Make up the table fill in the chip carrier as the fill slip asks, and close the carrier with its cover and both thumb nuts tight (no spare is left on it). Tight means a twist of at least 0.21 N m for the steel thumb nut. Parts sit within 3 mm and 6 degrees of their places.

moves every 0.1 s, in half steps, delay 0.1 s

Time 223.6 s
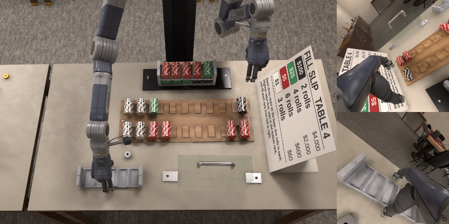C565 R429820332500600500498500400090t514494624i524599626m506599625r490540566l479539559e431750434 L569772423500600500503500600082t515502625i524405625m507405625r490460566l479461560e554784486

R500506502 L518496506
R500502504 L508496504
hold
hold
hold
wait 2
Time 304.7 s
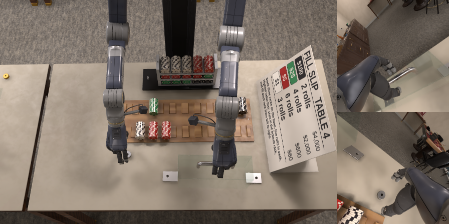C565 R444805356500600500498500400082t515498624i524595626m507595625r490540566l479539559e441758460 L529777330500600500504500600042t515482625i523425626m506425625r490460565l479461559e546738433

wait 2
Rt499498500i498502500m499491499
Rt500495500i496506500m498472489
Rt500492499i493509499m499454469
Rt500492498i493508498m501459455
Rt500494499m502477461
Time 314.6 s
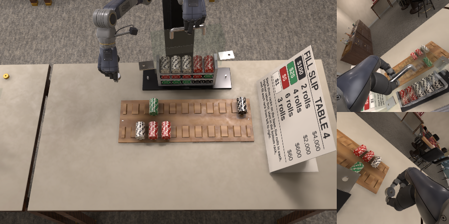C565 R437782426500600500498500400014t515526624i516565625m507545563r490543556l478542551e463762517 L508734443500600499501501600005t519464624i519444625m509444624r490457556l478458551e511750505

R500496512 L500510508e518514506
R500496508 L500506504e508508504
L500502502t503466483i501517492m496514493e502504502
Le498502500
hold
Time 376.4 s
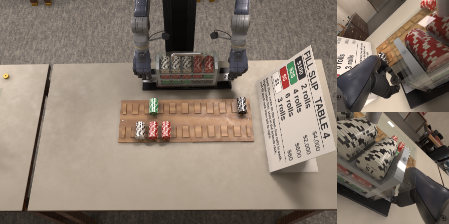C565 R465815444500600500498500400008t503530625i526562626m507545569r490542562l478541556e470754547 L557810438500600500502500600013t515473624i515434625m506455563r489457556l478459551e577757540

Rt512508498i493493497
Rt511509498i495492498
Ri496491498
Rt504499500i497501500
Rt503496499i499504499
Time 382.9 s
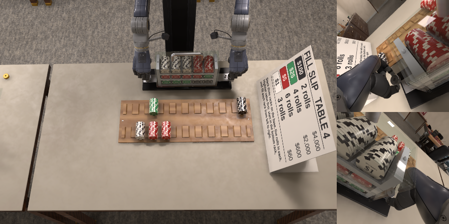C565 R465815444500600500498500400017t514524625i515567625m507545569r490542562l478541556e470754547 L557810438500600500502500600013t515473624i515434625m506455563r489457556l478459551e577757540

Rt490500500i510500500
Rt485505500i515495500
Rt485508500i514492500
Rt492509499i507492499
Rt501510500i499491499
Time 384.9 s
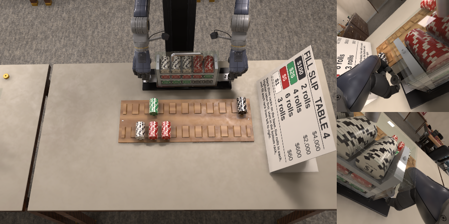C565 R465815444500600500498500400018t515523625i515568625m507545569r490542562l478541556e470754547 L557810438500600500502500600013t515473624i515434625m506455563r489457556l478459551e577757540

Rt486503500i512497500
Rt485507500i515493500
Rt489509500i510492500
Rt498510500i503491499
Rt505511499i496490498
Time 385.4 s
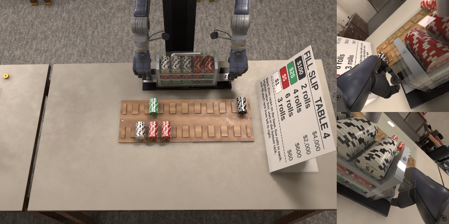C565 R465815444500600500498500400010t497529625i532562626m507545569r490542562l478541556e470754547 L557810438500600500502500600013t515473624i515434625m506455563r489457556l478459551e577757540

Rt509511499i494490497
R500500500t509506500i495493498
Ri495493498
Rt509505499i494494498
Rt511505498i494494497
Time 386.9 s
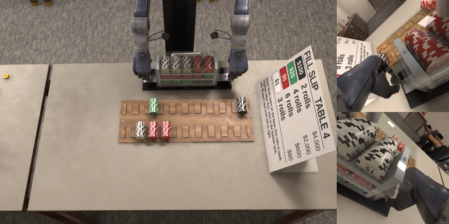C565 R465815444500600500498500400019t515523625i516569625m507545569r490542562l478541556e470754547 L557810438500600500502500600013t515473624i515434625m506455563r489457556l478459551e577757540

Rt484506500i515494500
Rt486508500i513492500
Rt493509499i505492499
Rt503510499i498491498
Rt508511499i494490498
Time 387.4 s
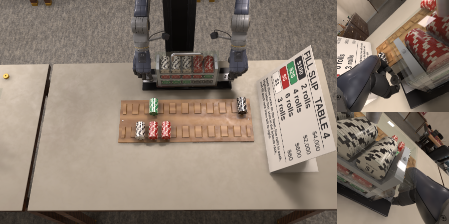C565 R465815444500600500498500400007t497531625i532561625m507545569r490542562l478541556e470754547 L557810438500600500502500600013t515473624i515434625m506455563r489457556l478459551e577757540

Rt509507500i494492498
Rt509506500
Rt509505500i495494498
Rt510505499i494494497
Rt511506498i493495497
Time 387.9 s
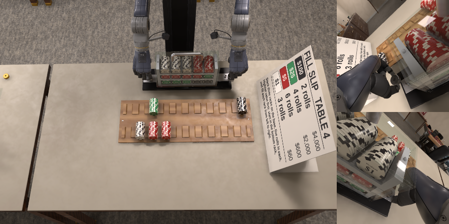C565 R465815444500600500498500400006t501531625i528560625m507545569r490542562l478541556e470754547 L557810438500600500502500600013t515473624i515434625m506455563r489457556l478459551e577757540

Rt512506498i493494497
Rt512507498i493493497
Rt512509498i494492498
Rt510510498i495491498
Rt505500500i496500500 Lt501485496i502512497
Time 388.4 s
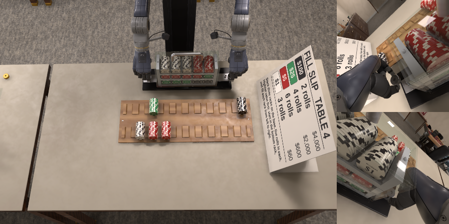C565 R465815444500600500498500400014t510526625i517565626m507545569r490542562l478541556e470754547 L557810438500600500502500600013t515473624i515434625m506455563r489457556l478459551e577757540

Rt503498499i498502499
Rt502496499i500504499
Rt499497500i503503500
Rt492500500i509501500
Rt486504500i514496500
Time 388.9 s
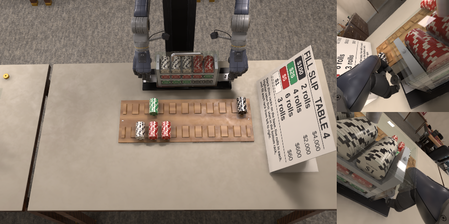C565 R465815444500600500498500400020t513522624i517570625m507545569r490542562l478541556e470754547 L557810438500600500502500600013t514473624i515434625m506455563r489457556l478459551e577757540

Rt484508500i514492500
Rt491509500i509492500
Rt499510500i501491499
Rt506511499i495490498
Rt508510499i493490497
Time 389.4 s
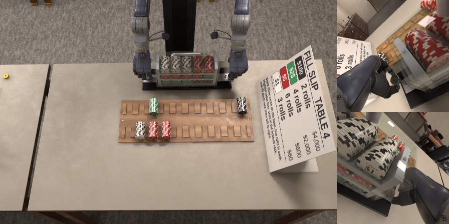C565 R465815444500600500498500400005t498532625i531559625m507545569r490542562l478541556e470754547 L557810438500600500502500600013t514473624i515434625m506455563r489457556l478459551e577757540

Rt509506500i495493498
Ri496494498
Rt509505500i495494498
Rt510505499
Rt510506498i494494497
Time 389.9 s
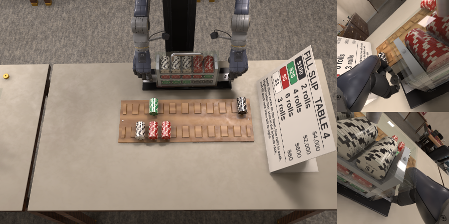C565 R465815444500600500498500400006t501531625i527560625m507545569r490542562l478541556e470754547 L557810438500600500502500600013t514473624i515434625m506455563r489457556l478459551e577757540

Rt511506498i494494497
Ri494494497
Rt510508498
Ri497492497
Rt502499500i499502500
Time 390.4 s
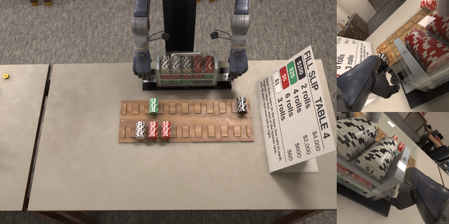C565 R465815444500600500498500400012t508527624i521564625m507545569r490542562l478541556e470754547 L557810438500600500502500600013t514473624i515434625m506455563r489457556l478459551e577757540

Rt500496500i501504500
Rt499496500i502504500
Rt495499500i505501500
Rt491503500i508498500
R498502500t490506500i510494500
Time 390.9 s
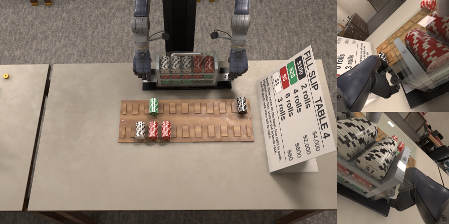C565 R465815444500600500498500400018t506523624i524568625m507545569r490542562l478541556e470754547 L557810438500600500502500600013t514473624i515434625m506455563r489457556l478459551e577757540

Rt492508500i507493500
Rt498508500i502493499
Rt504510499i496491498
Rt509510499i494490497
Rt510506500i495492498
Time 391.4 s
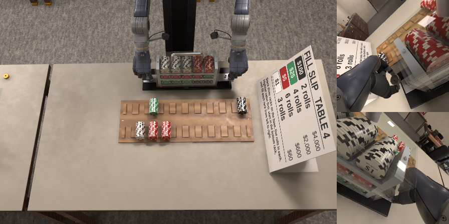C565 R465815444500600500498500400004t498533624i530559625m507545569r490542562l478541556e470754547 L557810438500600500502500600013t514473624i515434625m506455563r489457556l478459551e577757540

hold
Ri496493498
Lt503486496
Ri496493498
Ri495493498
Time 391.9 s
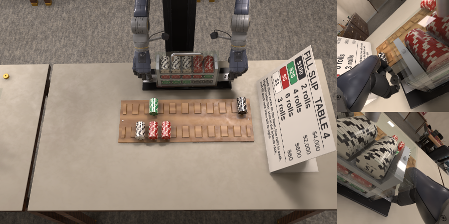C565 R465815444500600500498500400005t501532625i529559625m507545569r490542562l478541556e470754547 L557810438500600500502500600013t515473624i515434625m506455563r489457556l478459551e577757540

hold
Rt508506499
Ri496493497
Rt506508499i497492497
Rt502504499i500497498
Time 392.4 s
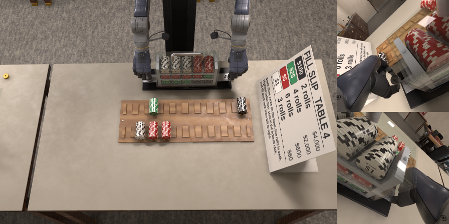C565 R465815444500600500498500400007t501531624i527561626m507545569r490542562l478541556e470754547 L557810438500600500502500600013t516472624i515434625m506455563r489457556l478459551e577757540

Rt498499500i503502500 Lt500487496
Rt497497500i503503500
Rt501495500i499505500
Rt507493500i493506500
Rt513494500i488506500
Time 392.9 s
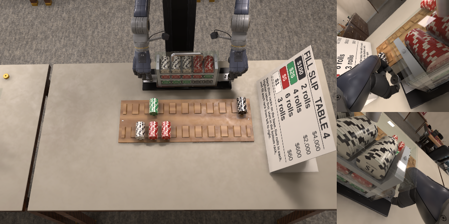C565 R465815444500600500498500400012t500527624i529565625m507545569r490542562l478541556e470754547 L557810438500600500502500600013t515473624i515434625m506455563r489457556l478459551e577757540

Rt513495500i488504500
Rt499501500i501500500m500500501
Rt503500500i497502500m500499504r500499503l500499502
Rt503500500m500499505r500498504l501498503
Rt506507500i495500500l501499503
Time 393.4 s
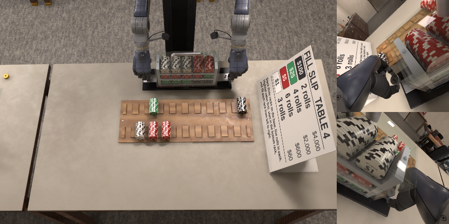C565 R465815444500600500498500400018t510523625i519570625m507544572r490541563l478540557e470754547 L557810438500600500502500600013t515473624i515434625m506455563r489457556l478459551e577757540

Rt503507500i498497500r500500502
Rt501506500i499496500l500500501
Rt501500500i500495500
Ri500495500
Rt501505498i500497499
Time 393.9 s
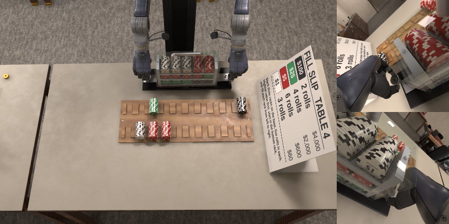C565 R465815445500600500498500400015t515526625i515568626m507543574r490540566l479539560e470754547 L557810438500600500502500600013t515473624i515434625m506455563r489457556l478459551e577757540

R500500500t501511497i501494498m500500498r500500497l500500498
Rt501513497i501494498m500500497l501500497
Ri501493498r500500497
Rm500500497r500500497l501501497
Rt501510498m500500497r500500497
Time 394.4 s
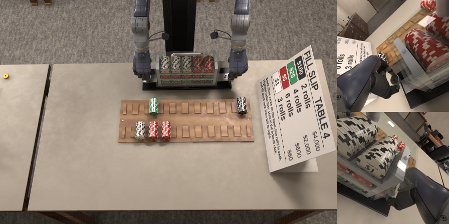C565 R465816445500600500498500400013t515527624i515567625m507543571r490540563l479539557e470754547 L557810438500600500502500600013t515473624i515434625m506455563r489457556l478459551e577757540

Rm500500497r500500497l500500498
Rm500500497r500500497l500500498
hold
Rm500500497r500501497l500501498
hold
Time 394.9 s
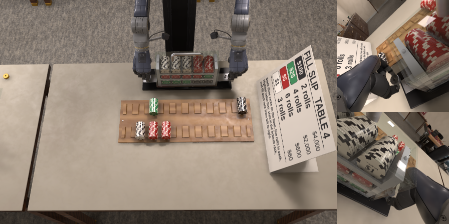C565 R465815445500600500498500400013t515527624i515567625m507544566r490541558l479540553e470754547 L557810438500600500502500600013t515473624i515434625m506455563r489457556l478459551e577757540

Rm500500497r500501498l500501498
hold
hold
Rm500501499r499501499l500501499
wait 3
Rt501505499i501495499m500500501r500500501l500500501
Rt500496500i500504500m500500502r500499502l500499502
Rt498495500i501505500m500500503r500499503
Rt493497500i507503500m500500503l501499502
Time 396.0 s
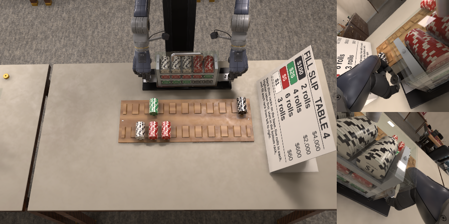C565 R465815444500600500498500400018t514524625i516569625m507545565r490541558l478541552e470754547 L557810438500600500502500600013t515473624i515434625m506455563r489457556l478459551e577757540

Rt487503500i513498500r500500502
Rt484507500i515493500m500500502r500500502l501500501
Rt489509500i511492500l500500501
Rt496509500i503492500m500500502l500500501
Rt505511499i497490498r500500501l500500501
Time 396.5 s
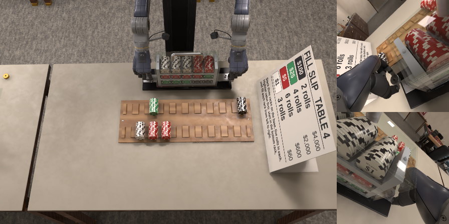C565 R465815444500600500498500400008t497531625i533562625m507544568r490541561l478541554e470754547 L557810438500600500502500600013t515473624i515434625m506455563r489457556l478459551e577757540

Rt508511499i493489497
Rt510507500i495493498r500500501
Ri495495498
Rt510505500i495495498m500500501l501500501
Rt511505499i494495498
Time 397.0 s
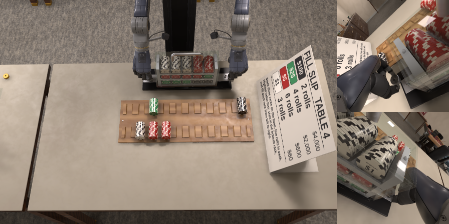C565 R465815444500600500498500400005t501532625i528560625m507544569r490541562l479541555e470754547 L557810438500600500502500600013t515473624i515434625m506455563r489457556l478459551e577757540

Rt512506498i493495497r500500501
Rt512506497i492495497
Rt512508497i492494497
Rt512509498i494493498
hold
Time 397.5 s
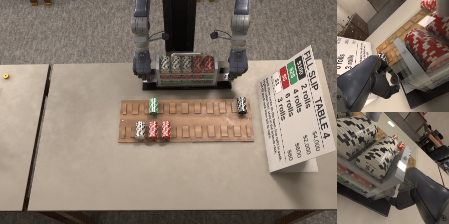C565 R465816444500600500498500400013t511527625i517565625m507544570r490541563l479541556e470754547 L557810438500600500502500600013t515473624i515434625m506455563r489457556l478459551e577757540

Rt505500500i498502500
Rt503497499i499505500
Rt502496500i499505500
Rt496497500i503503500
Rt488500500i510499500
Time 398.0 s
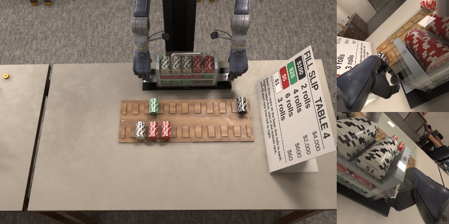C565 R465815444500600500498500400019t515523625i515571625m507545570r490541563l479541556e470754547 L557810438500600500502500600013t515473624i515434625m506455563r489457556l478459551e577757540

Rt483506500i516495500
Rt484509500i515492500
Rt492510500i507491500
Rt502510500i499490499
Rt508511500i494489498 Lt502487497i502514496
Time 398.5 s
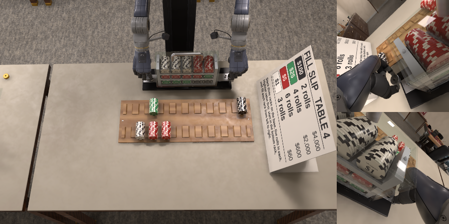C565 R465815444500600500498500400005t497532625i532560625m507545570r490541563l479541556e470754547 L557810438500600500502500600013t515473624i515434625m506455563r489457556l478459551e577757540

Rt510507500i494492498
Ri495494498
Rt510505500i495495498
Rt510506499i494495497
Rt511506498i493495497
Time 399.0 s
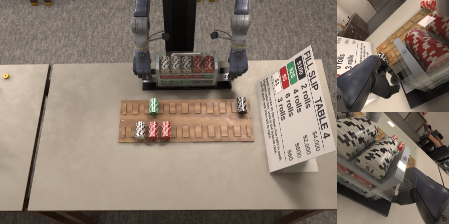C565 R465815444500600500498500400007t501531625i527561625m507545570r490541563l479541556e470754547 L557810438500600500502500600013t515473624i515434625m506455563r489457556l478459551e577757540

Rt513507498i493495497
Rt513507497i493494497
Rt512509498i493493498
Rt510510497
Rt506500500i497501500
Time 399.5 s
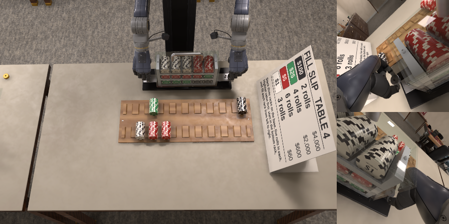C565 R465816444500600500498500400013t513527625i516566625m507545570r490541563l479541556e470754547 L557810438500600500502500600013t515473624i515434625m506455563r489457556l478459551e577757540

Rt504498500i499503500
Rt502496500i499505500
Rt499497500i501504500
Rt491499500i507502500
Rt485504500i514497500
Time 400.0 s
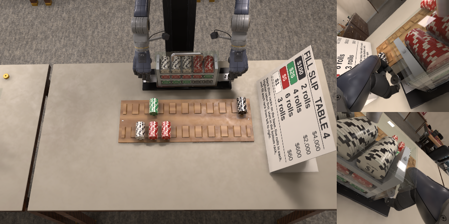C565 R465815444500600500498500400020t513523625i517571625m507545570r490541563l479541556e470754547 L557810438500600500502500600013t515473624i515434625m506455563r489457556l478459551e577757540

Rt483508500i516492500
Rt489509499i511491499
Rt498510499i503491499
Rt506511499i496490498
Rt508511500i493490498
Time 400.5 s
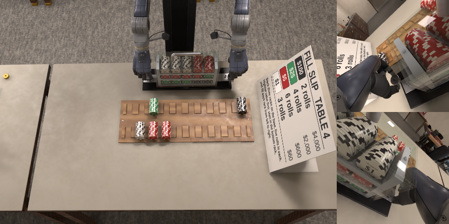C565 R465815444500600500498500400004t498533624i531559624m507545570r490541563l479541556e470754547 L557810438500600500502500600013t515473624i515434625m506455563r489457556l478459551e577757540

Rt509506500i495494498
Rt509505500i495495498
Rt510505499i494495498
Rt511505499i493495498
Rt512506498i493495497
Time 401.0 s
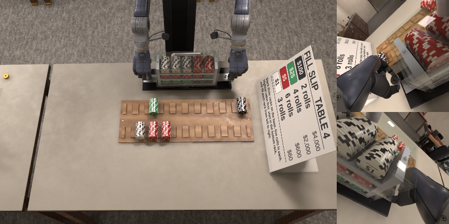C565 R465815444500600500498500400007t502531625i526562625m507545570r490541563l479541556e470754547 L557810438500600500502500600013t515473624i515434625m506455563r489457556l478459551e577757540

Rt512507498i493494497
Rt512508497i493493497
Rt511509498i494492498
hold
Rt504499500i498502500
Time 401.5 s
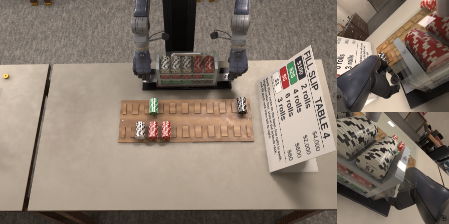C565 R465815444500600500498500400013t514527625i515565625m507545570r490541563l479541556e470754547 L557810438500600500502500600013t515473624i515434625m506455563r489457556l478459551e577757540

Rt502496500i499505500
Rt501496500i500505500
Rt495497500i505503500
Rt487502500i512499500
Rt482506500i516494500
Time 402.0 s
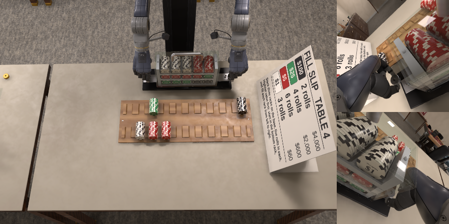C565 R465815444500600500498500400019t510523625i520570625m507545570r490541563l479541556e470754547 L557810438500600500502500600013t515473624i515434625m506455563r489457556l478459551e577757540

Rt485509499i514492500
Rt494510499i506491499
Rt504511499i498490498
Rt508511500i493489498
Rt510507500i494493498
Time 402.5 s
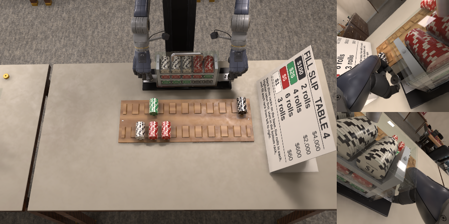C565 R465815444500600500498500400003t498534624i530559624m507545570r490541563l479541556e470754547 L557810438500600500502500600013t515473624i515434625m506455563r489457556l478459551e577757540

hold
Rt510505500i495495498
Rt511505499i494495498
Rt512505498i493495497
Rt513506498i493495497
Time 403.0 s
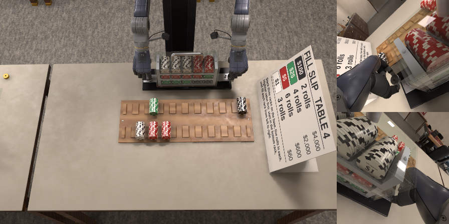C565 R465815444500600500498500400009t504530625i525562625m507545570r490541563l479541556e470754547 L557810438500600500502500600013t515473624i515434625m506455563r489457556l478459551e577757540

Rt512508497i492494497
Rt511509498i493493498
Rt510510498
Rt505500500i498501500
R500500500t503497500i499504500
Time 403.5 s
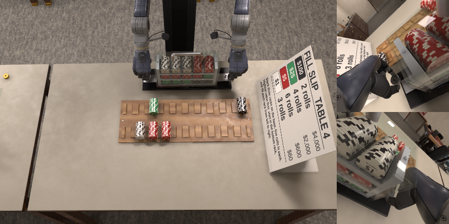C565 R465815444500600500498500400014t515527625i515566625m507545570r490541563l479541556e470754547 L557810438500600500502500600013t515473624i515434625m506455563r489457556l478459551e577757540

Rt502496500i499505500
Rt498497500i502504500
Rt490500500i509501500
Rt483504500i515496500
Rt483508500i516492500
